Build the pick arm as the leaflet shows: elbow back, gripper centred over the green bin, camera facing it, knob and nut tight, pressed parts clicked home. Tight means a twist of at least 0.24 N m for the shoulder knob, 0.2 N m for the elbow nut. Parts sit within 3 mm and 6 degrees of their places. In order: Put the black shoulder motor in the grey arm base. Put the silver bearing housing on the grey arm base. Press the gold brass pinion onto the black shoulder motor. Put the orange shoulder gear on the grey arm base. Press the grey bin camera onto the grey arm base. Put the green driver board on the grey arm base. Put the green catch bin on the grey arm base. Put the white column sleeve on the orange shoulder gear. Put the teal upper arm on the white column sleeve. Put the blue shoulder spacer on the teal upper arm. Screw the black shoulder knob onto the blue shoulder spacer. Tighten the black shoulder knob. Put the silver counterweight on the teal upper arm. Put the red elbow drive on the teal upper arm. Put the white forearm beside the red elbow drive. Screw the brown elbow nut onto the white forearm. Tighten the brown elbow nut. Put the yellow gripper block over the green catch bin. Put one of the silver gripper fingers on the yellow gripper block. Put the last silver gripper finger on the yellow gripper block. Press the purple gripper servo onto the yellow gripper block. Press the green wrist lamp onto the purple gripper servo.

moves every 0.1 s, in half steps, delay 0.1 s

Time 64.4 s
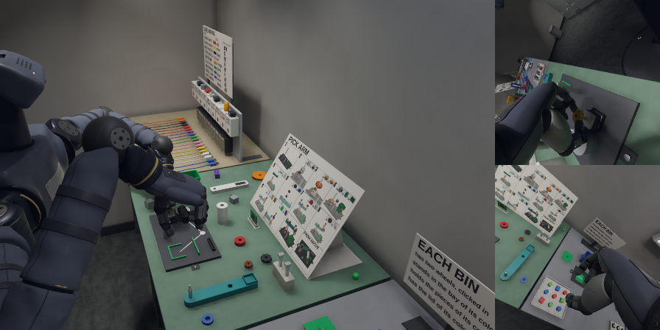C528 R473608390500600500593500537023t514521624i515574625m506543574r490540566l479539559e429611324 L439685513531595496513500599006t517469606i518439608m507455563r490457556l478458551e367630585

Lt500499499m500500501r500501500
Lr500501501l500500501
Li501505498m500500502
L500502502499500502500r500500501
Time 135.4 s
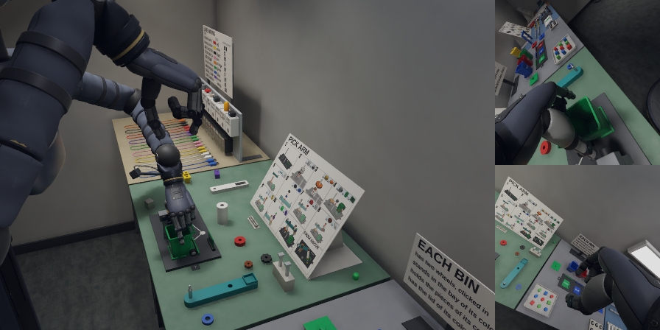C528 R473560390500600500593500537023t514521624i515574625m506543574r490540566l479539559e429563324 L451672476502600501462500592068t515510624i515397625m506457574r490460566l479461560e404604566

L524438531494482508500
L534470549488474511500
L539494561487470513500
L540504563487468513500
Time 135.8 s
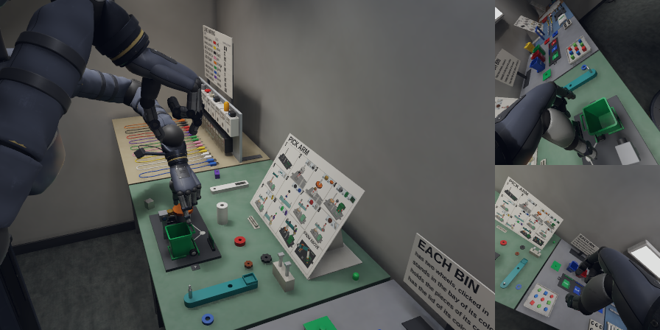C528 R473560390500600500593500537023t514521624i515574625m506543574r490540566l479539559e429563324 L457662484497600495448503585068t515510624i515397625m506457574r490460566l479461560e400599571

L539508561486468511500
L543506560486468511500
L545506561489468513500
L547508561488468511500
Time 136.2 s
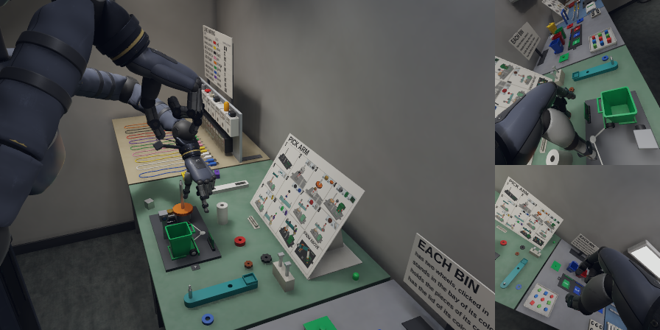C528 R473560390500600500593500537023t514521624i515574625m506543574r490540566l479539559e429563324 L466663497490598483429505570068t515510624i515397625m506457574r490460566l479461560e396598573

L546510563486468511500
L542512566486468511500e497498503
L540518563488468511500
L540526556488470511500
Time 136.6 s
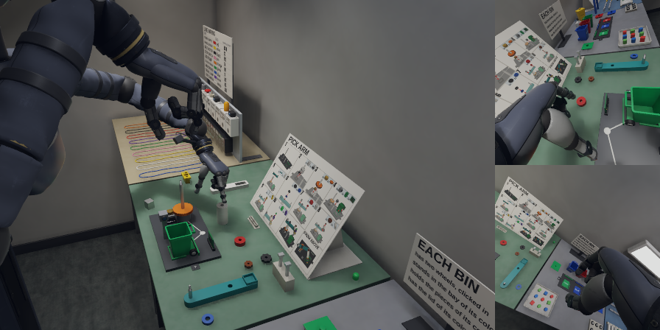C528 R473560390500600500593500537023t514521624i515574625m506543574r490540566l479539559e429563324 L476665510486594470413503550068t515510624i515397625m506457574r490460566l479461560e395598574

L532534542490476509500
L521542528495484505500
L512532516499492502500
L503514505
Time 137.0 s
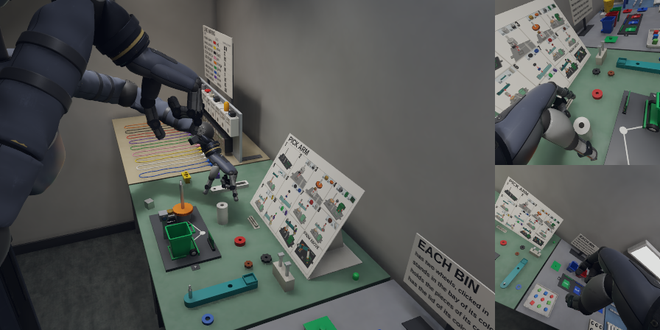C528 R473560390500600500593500537023t514521624i515574625m506543574r490540566l479539559e429563324 L482673518486591462407500536068t515510624i515397625m506457574r490460566l479461560e396603571

L500502500
hold
Lt500497501i500503501
Lt500489501i500511501
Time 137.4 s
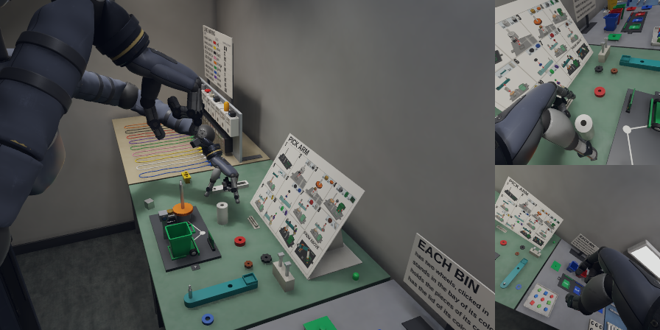C528 R473560390500600500593500537023t514521624i515574625m506543574r490540566l479539559e429563324 L482674518486591462406500535068t515510624i515397625m506457574r490460566l479461560e396603571

Lt500487501i500513501
Lt500490500i500510500
Lt500492499i500509499
Lt500493499i500502499
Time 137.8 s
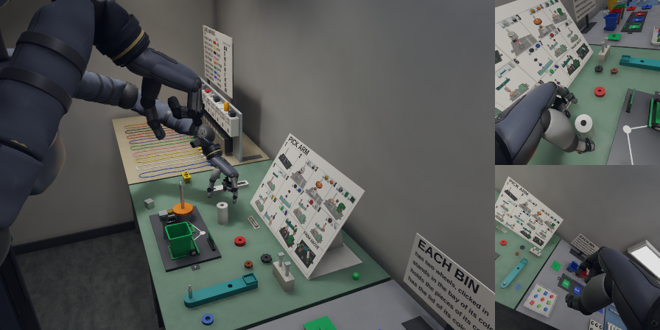C528 R473560390500600500593500537023t514521624i515574625m506543574r490540566l479539559e429563324 L482674518486591462406500535048t515497625i515411626m506457574r490460566l479461560e396603571

Lt500497500i500503500
Li500502500
Lt500493500i500510500m500500499r500500499l500499499
Lt500501500i500501500m500499500r500499500l501500500
Lt501488499i501511499m500500498r500500499l500500499
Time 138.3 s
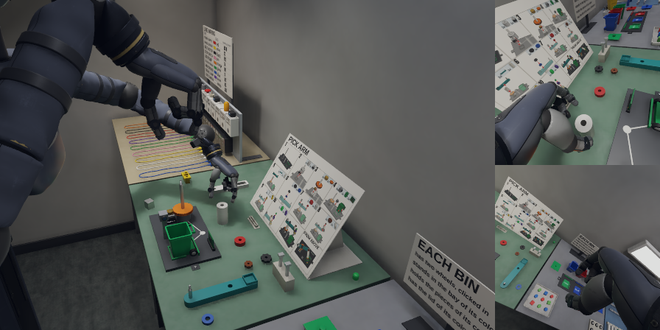C528 R473560390500600500593500537023t514521624i515574625m506543574r490540566l479539559e429563324 L482674518486591462406500535036t515489625i515420625m506457574r490460566l478461559e396603571

L500514498t500501500i500497500m500500501r500500501l500500501
L499536494i500497500
L499546494m500500501
L501542496500498500500
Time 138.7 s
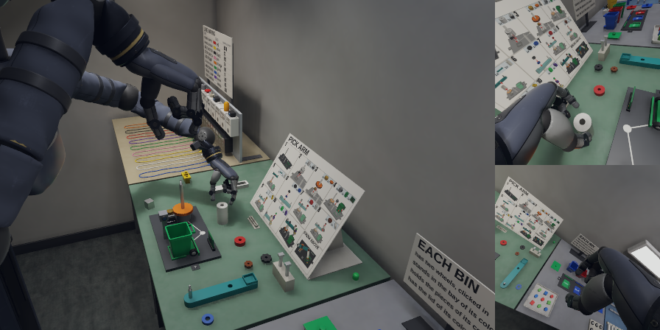C528 R473560390500600500593500537023t514521624i515574625m506543574r490540566l479539559e429563324 L482679518486591462407500536036t515488625i515418625m506457574r490460566l478461560e397606569

L501528498
L500510500
hold
hold
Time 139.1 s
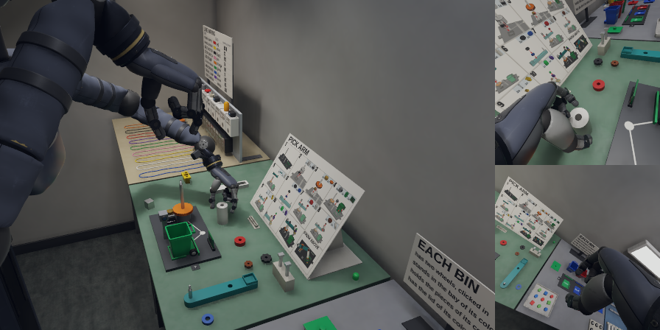C528 R473560390500600500593500537023t514521624i515574625m506543574r490540566l479539559e429563324 L482683517486591462406500535038t515490625i515417625m506456574r490460566l478461560e397608567

Lt500497500i500502500
Lt500494500i500505500
hold
Lt500496500i500505500
Lt500496500i500505500
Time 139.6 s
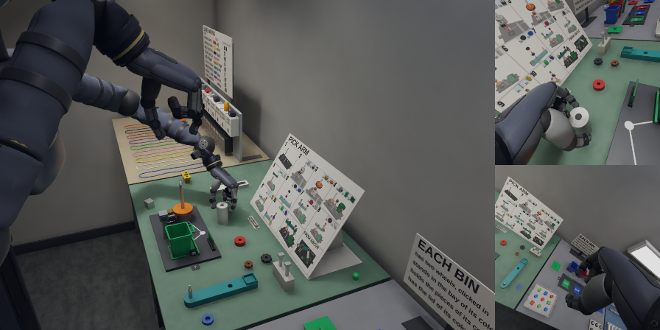C528 R473560390500600500593500537023t514521624i515574625m506543574r490540566l479539559e429563324 L482683517486591462406500535030t515484625i515422625m506456574r490460566l478461560e397608567

Li500505500
Lt500496500i500505500
Lt500496500i500505500
Lt500495500i500505500
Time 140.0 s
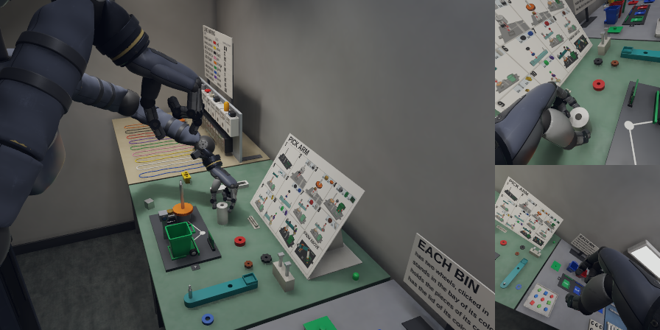C528 R473560390500600500593500537023t514521624i515574625m506543574r490540566l479539559e429563324 L482683517486591462406500535022t515479625i515429625m506457574r490460566l478461560e397608567

Lt500495500i500505500
Lt500499500i500501500
Lt500493498i500507498m500500499r500500499l501500499
Lt501486497i502513497m500500497r500500497l501500497
Lt501482495i502517495
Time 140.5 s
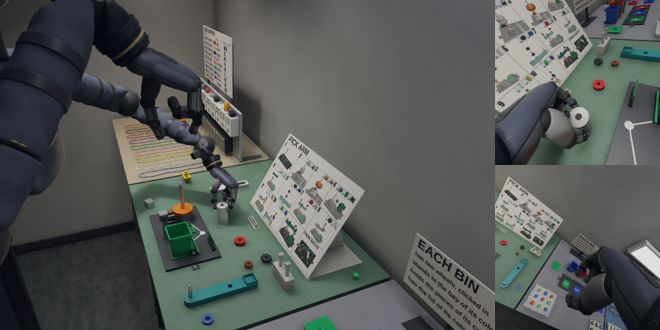C528 R473560390500600500593500537023t514521624i515574625m506543574r490540566l479539559e429563324 L482683517486591462406500535019t515478624i515430625m506456573r490460565l479461559e397608567

Lm500500497r500500497l501500497
Lt501483496i502517496m500500497r500500497l501500497
L500482500m500500497r500500497
L500460500m500500497r500500497l500500498
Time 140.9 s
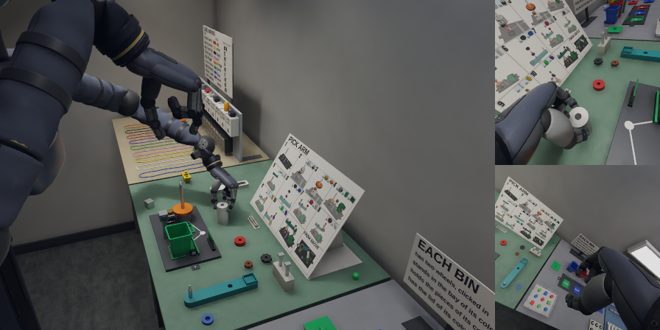C528 R473560390500600500593500537023t514521624i515574625m506543574r490540566l479539559e429563324 L482682517486591462406500535018t515477624i516431625m506456569r490460561l480461555e397608568

L492436500t502483496i502517495m500500497r500500497l500500498e492458527
L480418501
L467410502500502500500m500500497r500499497l500499498
L455410502
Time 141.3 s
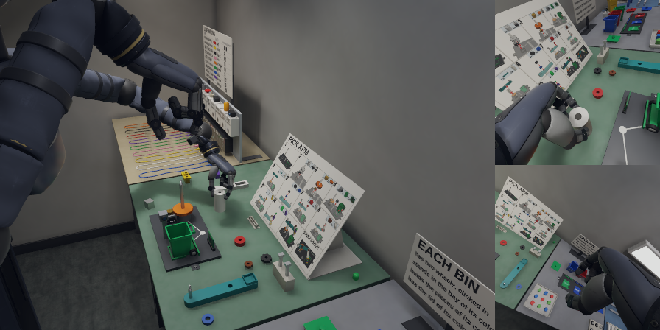C528 R473560390500600500593500537023t514521624i515574625m506543574r490540566l479539559e429563324 L477663518486592462406500535018t515477624i515431625m506456565r491460558l479460553e393598575

L445414503500502502500
L439420504m500499498r499499499l500499499
L433424502498504500500
L428428499
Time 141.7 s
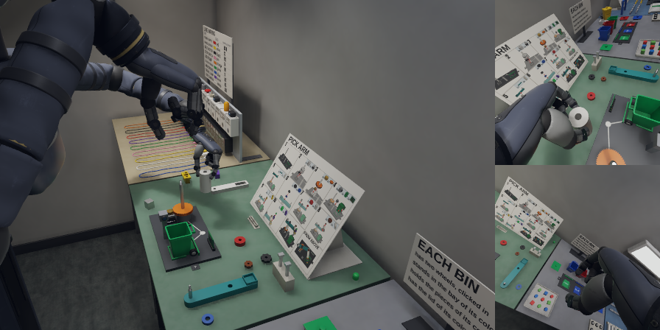C528 R473560390500600500593500537023t514521624i515574625m506543574r490540566l479539559e429563324 L465648518486592463407500536019t515477624i515431625m506456563r490459557l479459552e380587582

L427434497r500498499l500499499
L429444496500504502500
L444476499
L465514500
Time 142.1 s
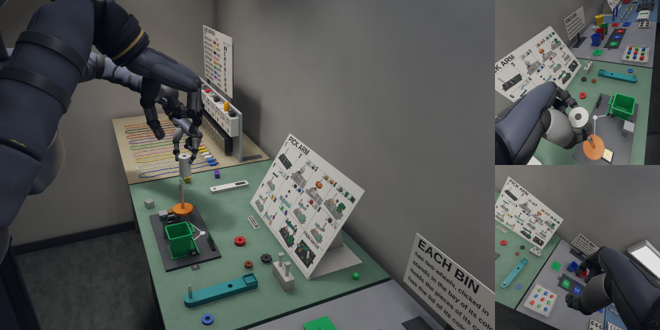C528 R473560390500600500593500537023t514521624i515574625m506543574r490540566l479539559e429563324 L450637518485592464407500538019t515477624i515431625m506455563r490457556l478458551e368579585

L484524500498502500500
L494512501
hold
hold
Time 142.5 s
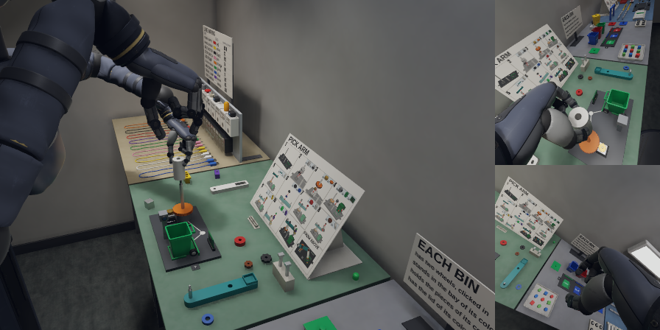C528 R474560390500600500593500537023t514521624i515574625m506543574r490540566l479539559e429563324 L448640518484592463408500539019t515477624i515431625m506455563r490457556l478458551e366579585

hold
L500502502
L501506506
L501510506501500498500
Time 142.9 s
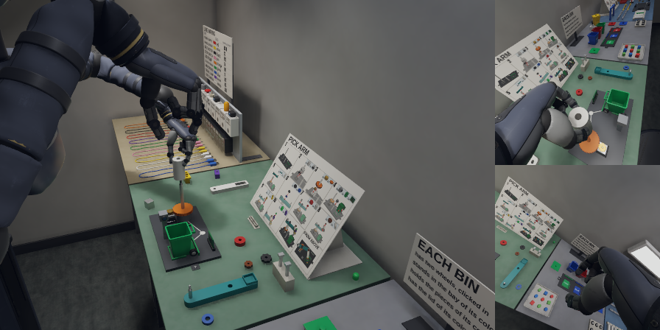C528 R473560390500600500593500537023t514521624i515574625m506543574r490540566l479539559e429563324 L448641519484592463408500539019t515477624i515431625m506455563r490457556l478458551e366579585

L499510506
L499510504
L499508502
L498508500
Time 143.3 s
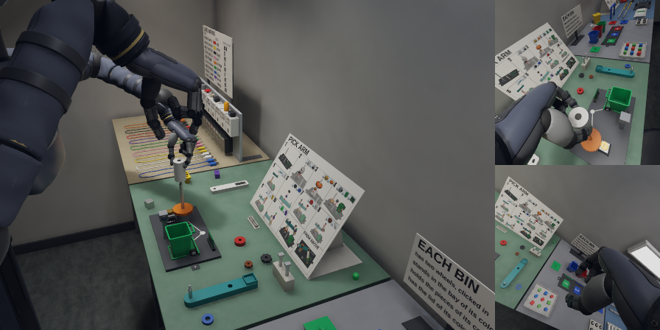C528 R473560390500600500593500537023t514521624i515574625m506543574r490540566l479539559e429563324 L448643519485592464408501539019t515477624i515431625m506455563r490457556l478458551e366580585

L500510500
L502510500
L500510500
L500510500
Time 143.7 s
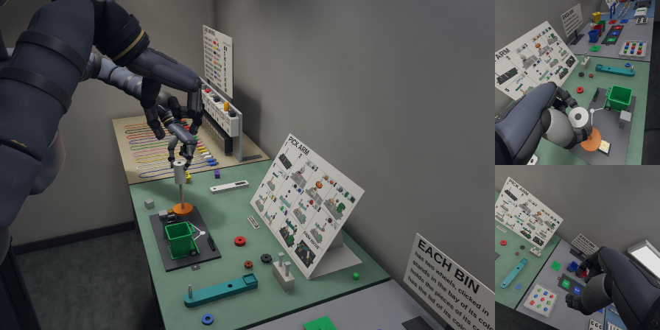C528 R473560390500600500593500537023t514521624i515574625m506543574r490540566l479539559e429563324 L448645520485592463408501539019t515477624i515431625m506455563r490457556l478458551e366580585

L500510500
L502510500
L502510500
L500510500
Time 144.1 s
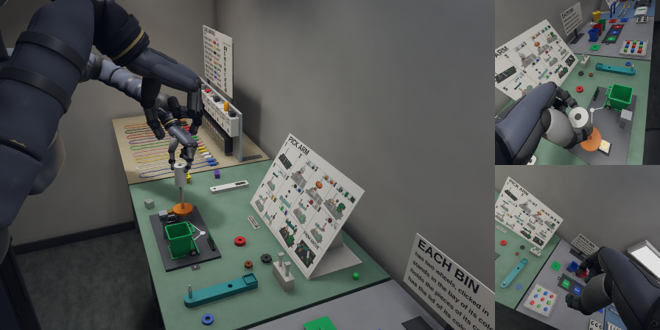C528 R473560390500600500593500537023t514521624i515574625m506543574r490540566l479539559e429563324 L448647519485592463408501539019t515477624i515431625m506455563r490457556l478458551e367581585

L500508500
L500506498
hold
L498500500
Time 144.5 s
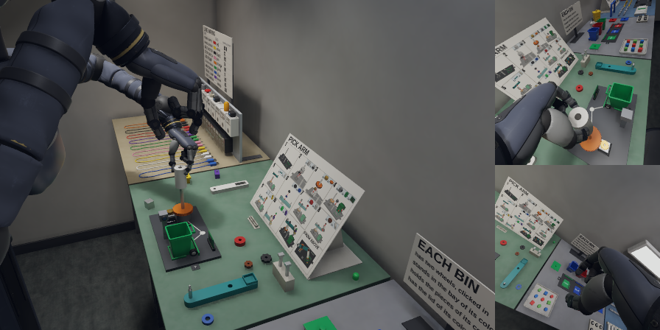C528 R473560390500600500593500537023t514521624i515574625m506543574r490540566l479539559e429563324 L448649519485592463408501539019t515477624i515431625m506455563r490457556l478458551e367582585

hold
hold
L498514500
L498536500
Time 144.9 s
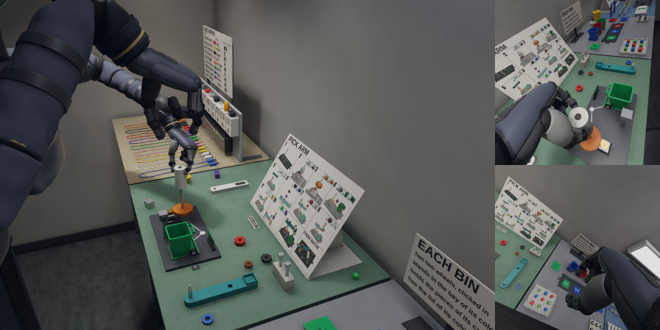C528 R473560390500600500593500537023t514521624i515574625m506543574r490540566l479539559e429563324 L448650519486592464408501539019t515477624i515431625m506455563r490457556l478458551e367582585

L498550499e512514497
L498552500501500498500e512512497
L498552500
L499554502
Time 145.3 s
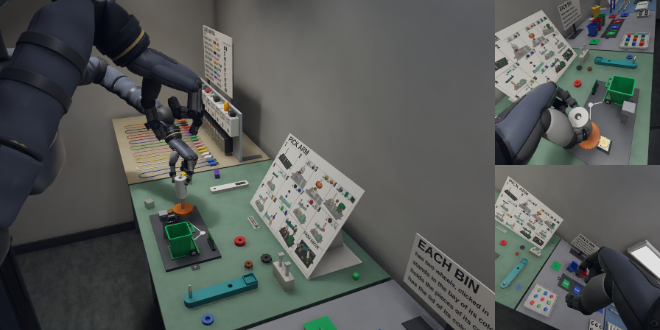C528 R473560390500600500593500537023t514521624i515574625m506543574r490540566l479539559e429563324 L448661519486592464408502539019t515477624i515431625m506455563r490457556l478458551e370586584

L499550502
L499544502
L499528502
L499510502
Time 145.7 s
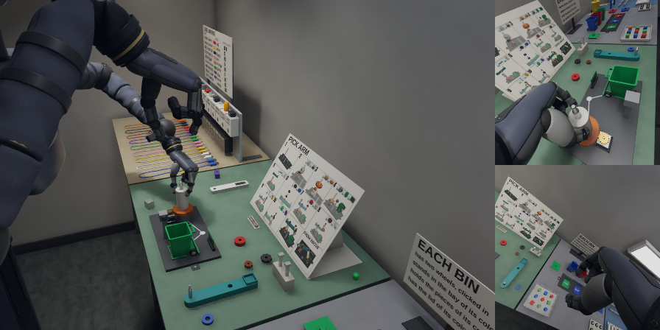C528 R473560390500600500593500537023t514521624i515574625m506543574r490540566l479539559e429563324 L448670519486592464408502539018t516477624i515431625m506455563r490457556l478458551e372590583

hold
L499500502
Lt500485497i502516496
Lt500493499i501507499
Lt500501500i500499500
Lt500502500i500498500
Lt500503500i500498500
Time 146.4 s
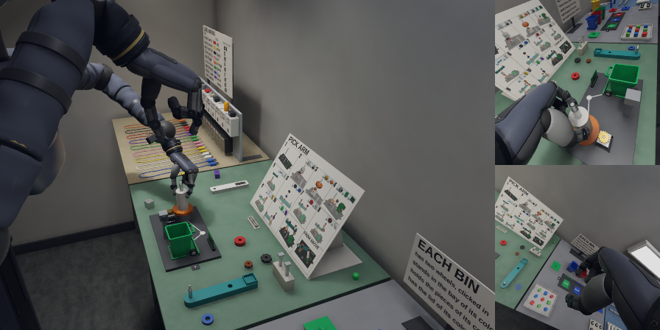C528 R473560390500600500593500537023t514521624i515574625m506543574r490540566l479539559e429563324 L448671519486592464408502539020t516477624i515428626m506455563r490457556l478458551e372590583

Lt500504500i500497500
Lt500506500i500494500m500501504r500501502l500501501
Lm500501507r500502506l501502505
Li500497500m500502507r500501505l500502504
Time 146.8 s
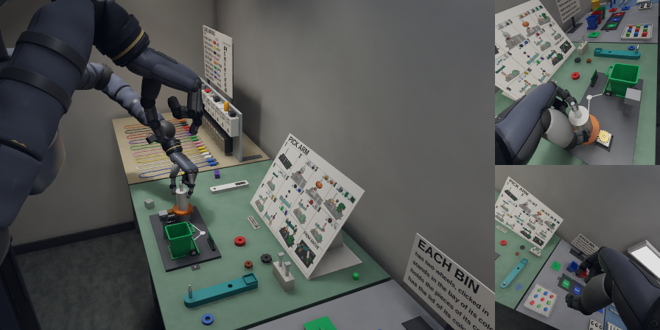C528 R473560390500600500593500537023t514521624i515574625m506543574r490540566l479539559e429563324 L448671519486592464408502539027t516482624i515423626m506456565r490458557l478459551e372590583

Lm500500506r500501503l501502504
Lm500500504r500500502l500501504
L500482498m500499503r500500502
L501456498r500500502
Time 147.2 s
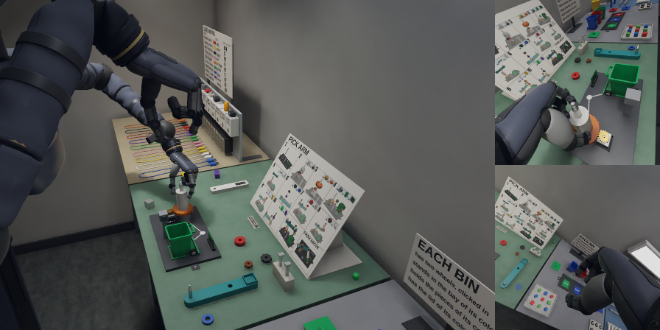C528 R473560390500600500593500537023t514521624i515574625m506543574r490540566l479539559e429563324 L448670519486592464408501539030t516484624i515422626m506457573r490459562l479461557e371589583

L508434484502502500500m500500501r500500502l500500502
L516422463503508497500r500500502
L530444437507516494500
L543480414508522492500r500501502e577530480
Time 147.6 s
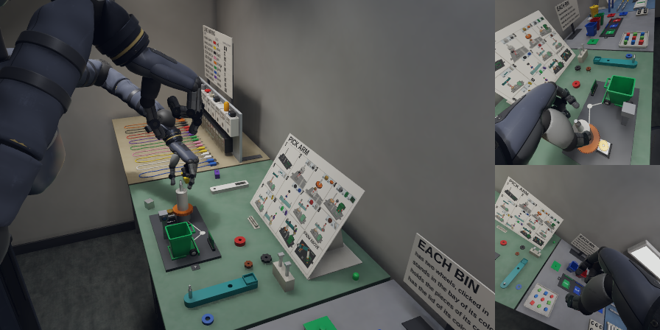C528 R473559390500600500593500537023t514521624i515574625m506543574r490540566l479539559e429563324 L450656514487593467410502542030t516484624i515422626m506457574r490459564l478461559e375587583

L546506399508526492500l501500500e595542467
L543514397510526491500e595544459
L541516398510526489500e595542449
L541516398510526489500
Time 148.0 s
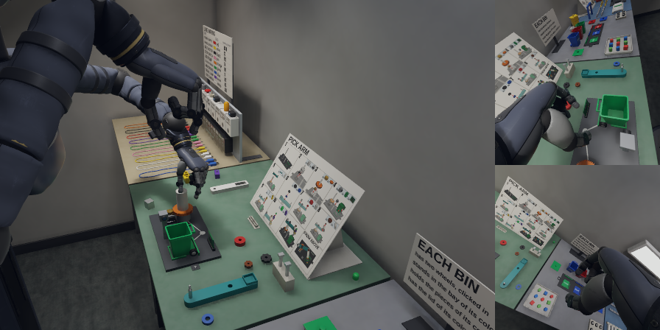C528 R474560390500600500593500537023t514521624i515574625m506543574r490540566l479539559e429563324 L460657492487596476420504559030t516484624i515422626m506457574r490460566l479461560e396597574

L541518398512526489500
L539520396512526489500
L542522400510526489500
L545522405510526489500
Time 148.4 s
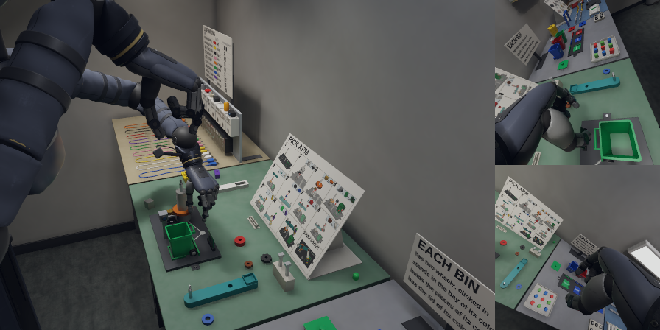C528 R473560390500600500593500537023t514521624i515574625m506543574r490540566l479539559e429563324 L469662470490599486434504575030t516484624i515422626m506457574r490460566l479461560e415604557

L543522405510526489500e572508413
L543520405510526489500
L542524408510526489500
L536532409508524490500
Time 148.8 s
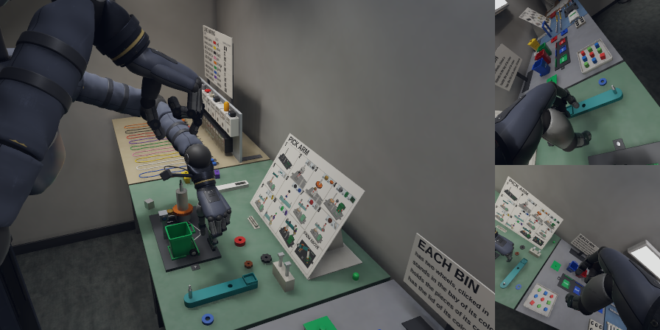C528 R473560390500600500593500537023t514521624i515574625m506543574r490540566l479539559e429563324 L479667449496600495451502587030t516484624i515422626m506457574r490460566l479461560e429605536

L528540430506518492500
L520546454505510495500
L509534479501504496500
hold
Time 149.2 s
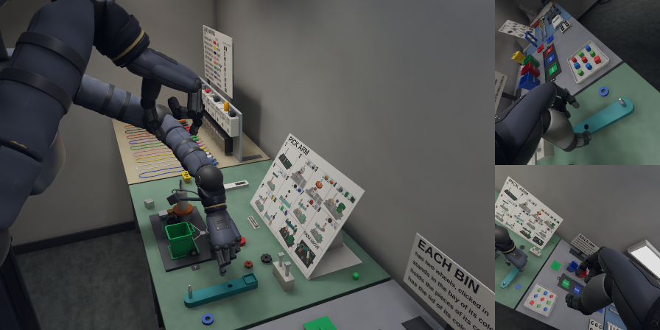C528 R473560390500600500593500537023t514521624i515574625m506543574r490540566l479539559e429563324 L485676436500600500461499592030t516484624i515422626m506457574r490460566l479461560e433609522

L500500502
L500500502
Lt499501500
Lt499502500i500498500m500500502
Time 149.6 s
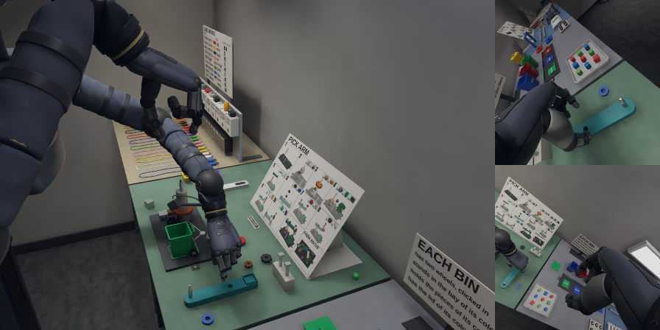C528 R473560390500600500593500537023t514521624i515574625m506543574r490540566l479539559e429563324 L485676436501600500461500592030t516484624i515422626m506457574r490460566l479461560e433609522

Lt499509501i502490501m499498516
Lt500518501i505482501m498485537
Lt500523499i506480500m499453547
Lt500519498i506483498m501441534
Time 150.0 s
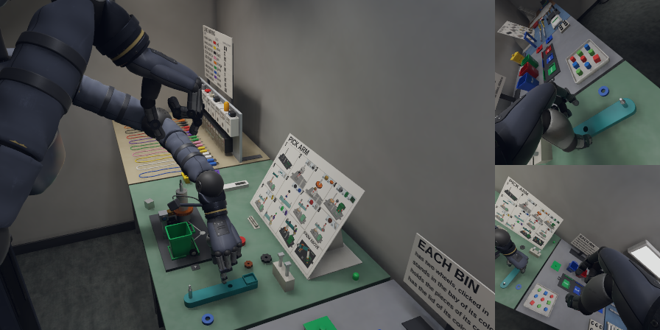C528 R473560390500600500593500537023t514521624i515574625m506543574r490540566l479539559e429563324 L485676436501600500461500592053t515497626i518408627m505451601r490460566l479461560e433609522

Li504490498m502456514
Lm501476501
hold
hold
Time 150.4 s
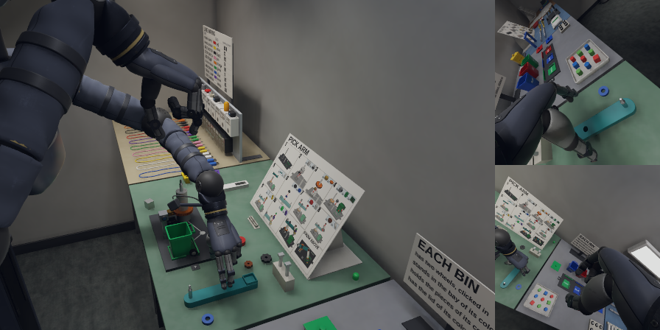C528 R473560390500600500593500537023t514521624i515574625m506543574r490540566l479539559e429563324 L485676436501600500461500592096t515512623i523395624m506396626r490460566l479461560e433609522

hold
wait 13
Lt500488501i500511501m500508500
Lt500484501i500515501m500512500
Lt500486501i500513501m500512500
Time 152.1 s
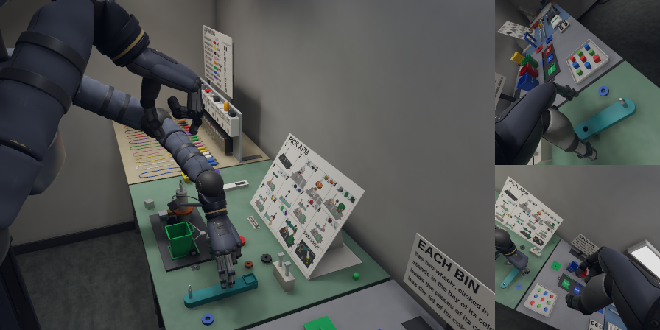C528 R473560390500600500593500537023t514521624i515574625m506543574r490540566l479539559e429563324 L485676436501600500461500592084t515502624i523405626m506401625r490460566l479461560e433609522

Lt500488500i500511500m500512500
Lt500494500i500509500m500512500
Lt500494500i500503500m500510500
Lt500496500i500503500m500505500
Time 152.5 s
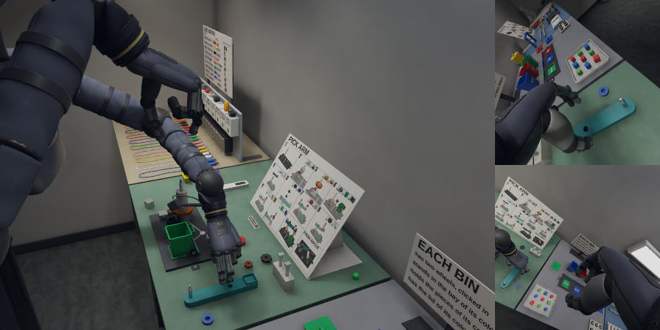C528 R473560390500600500593500537023t514521624i515574625m506543574r490540566l479539559e429563324 L485676436501600500461500592060t515491624i523415626m506416625r490460566l479461560e433609522

Lt500496500m500501500
Lt501487499i500508499m500504499r500500498l500500498
Lt500497500i500501500m500502500r499500500l500499500
L500510500t500502500m501501500l500500501
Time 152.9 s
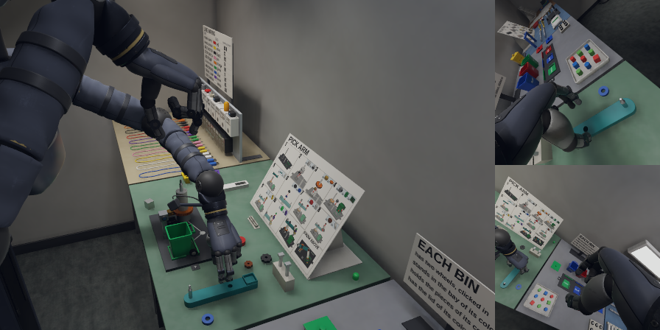C528 R473560390500600500593500537023t514521624i515574625m506543574r490540566l479539559e429563324 L485676436501600500461500592047t515482624i523420625m506419625r490460565l479461559e433609522

L500528500r500500501l500500501
L500540498500502502500
L499544496t500502500m500499500
L499544496e495514481
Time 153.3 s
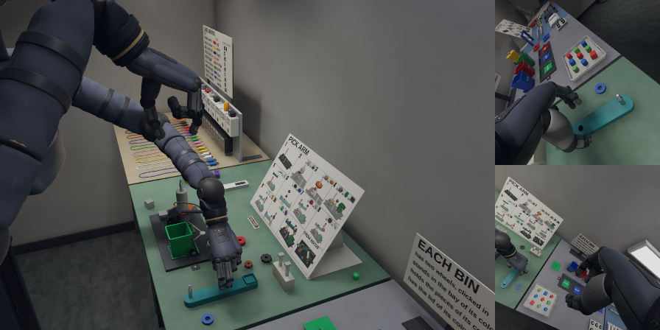C528 R473560390500600500593500537023t514521624i515574625m506543574r490540566l479539559e429563324 L485685435500600500462500593055t515488624i523418626m507418625r490460566l479461560e431613518

L498544499
L500540502
L500536498
L500526498
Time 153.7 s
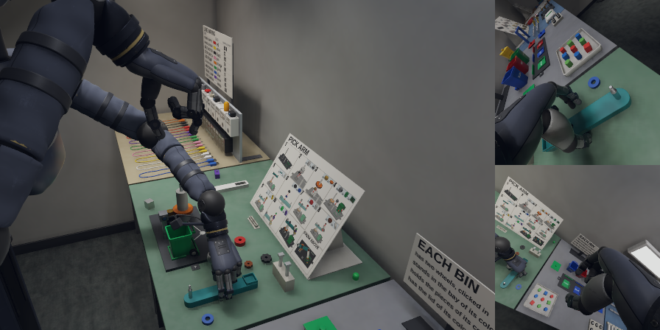C528 R473560390500600500593500537023t514521624i515574625m506543574r490540566l479539559e429563324 L485693435500600500462500593056t515488624i523418626m507418625r490460566l479461560e430616514

hold
L500502500
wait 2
Lt500491500i500508500m500508500
Lt500488500i500511500m500512500
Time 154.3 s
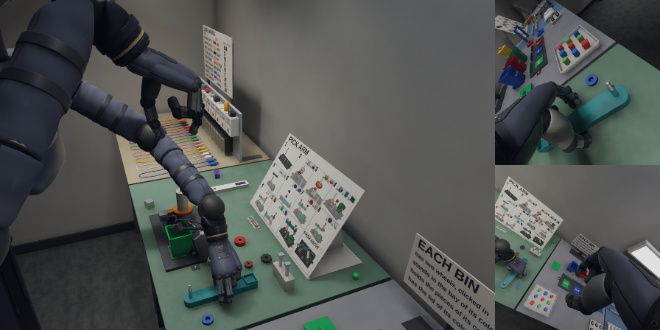C528 R473560390500600500593500537023t514521624i515574625m506543574r490540566l479539559e429563324 L485695435500600500462500593053t515487624i523419626m507419625r490460566l479461560e429617513

Lt500488500i500512500m500512500
Lt500490500i500508500m500511500
Lt501490498i500506499m500505499r500500499l500500499
Lt503474492i499513496m499511495r500500497l500500497
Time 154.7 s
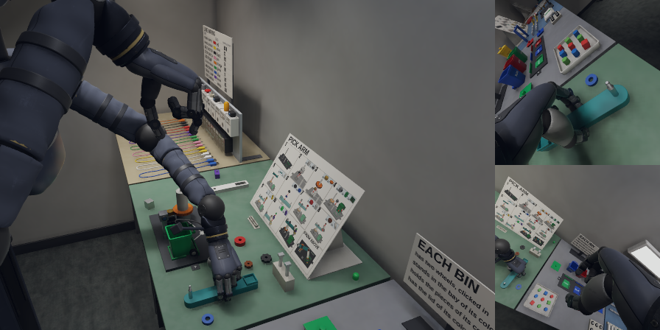C528 R473560390500600500593500537023t514521624i515574625m506543574r490540566l479539559e429563324 L485694435500600500462500593032t515477625i524430626m507430626r490460566l479461559e429617513

Lt505459482i498520493m499518491l501500497
Li498521493m499519491r500500497
Lt505458480i497524492m499522491r500500497l501499497
Lt504459481
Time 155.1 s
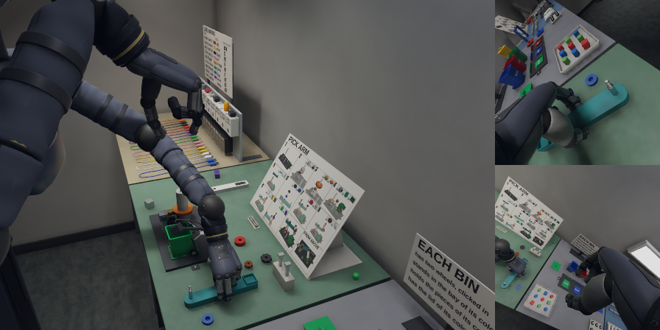C528 R473560390500600500593500537023t514521624i515574625m506543574r490540566l479539559e429563324 L485695435500600500462500593029t515475624i524430625m507430625r490460563l479461557e429617513

Lt504461483i497523493m499521492r500500497
Lt503464486i498521494m499519493r500500497l500500498
Lt503468488i498518495m499517494l500500498
L499484502500498500500t502474491i498515496m499514495r500499497l500499498
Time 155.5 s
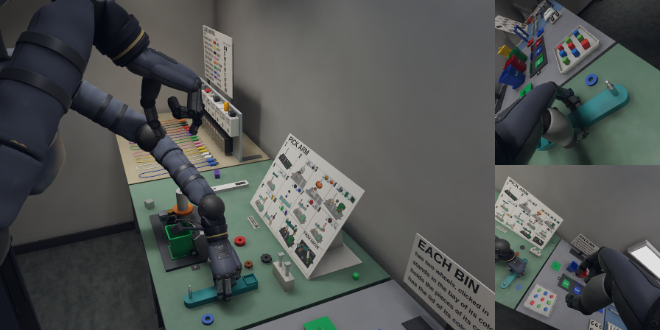C528 R473560390500600500593500537023t514521624i515574625m506543574r490540566l479539559e429563324 L485695435500600500462500593029t515475624i524431626m507430625r490460559l479460554e429617513

L499458506502496500500t502477493i498513497m499512496l500499498
L496446519502488500500t502480494i498512497m499511496
L486452538500474500500r499499499l500499499
L479460550498464500500t502478494i498513497m499512496
